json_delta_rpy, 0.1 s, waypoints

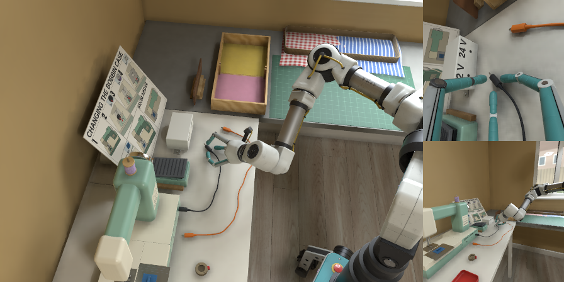R 675 -31 786, 74 -19 -64, -62 16 -77, 29, tips 0 -20 199, 18 10 199, -18 10 199. Base. Camera 198 714 1982, 33 -51 -79, -84 -55 1

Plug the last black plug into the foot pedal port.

{"arm": {"position": {"x": 11.9, "y": -2.6, "z": -15.6}, "rotation": {"roll": 0.1, "pitch": 0.0, "yaw": 0.1}, "grip": 0.12, "thumb": {"thumb_x": 0.0, "thumb_y": 4.4, "thumb_z": 0.1}, "index": {"index_x": -3.4, "index_y": -1.5, "index_z": 0.3}, "middle": {"middle_x": 3.4, "middle_y": -1.5, "middle_z": 0.3}}, "base": {"forward": -0.2, "left": -0.1, "turn_left": 0.0}}
